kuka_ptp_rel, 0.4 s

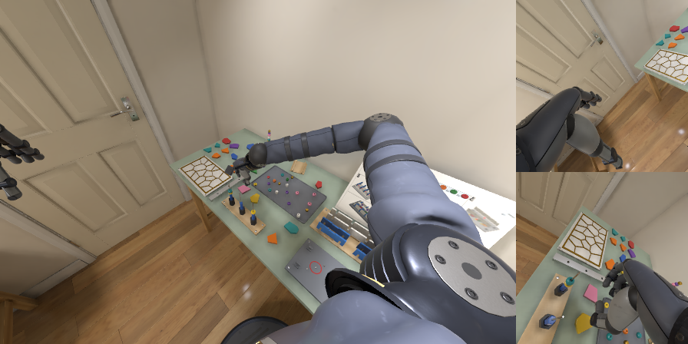R joints 91 53 -112 104 49 -48 66, 585 -241 139, 0 0 -100, 100 8 0, 14, tips 17 26 106, 17 68 108, 7 43 74, -10 40 64, -22 40 58. L joints 77 36 -35 106 55 -115 42, 549 217 438, 0 0 -100, -100 0 0, 96, tips 15 12 123, 21 -106 124, 4 -106 125, -13 -107 122, -28 -104 102. Torso joints 746. Base. Head -31 44. Camera 121 -42 662, 62 -37 -69, -51 -86 0

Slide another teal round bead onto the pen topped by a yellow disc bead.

R: PTP_REL {A1 -4.61, A2 6.71, A3 -3.92, A4 -6.14, A5 -1.82, A6 12.55, A7 -5.94}
R: GRIP(14.5)
R: SET_ring({ring_x 0.0, ring_y 0.0, ring_z 1.4})
L: PTP_REL {A1 -0.23, A2 0.03, A3 -0.07, A4 0.09, A5 -0.11, A6 0.16, A7 0.03}
SET_torso({t1 1.6})
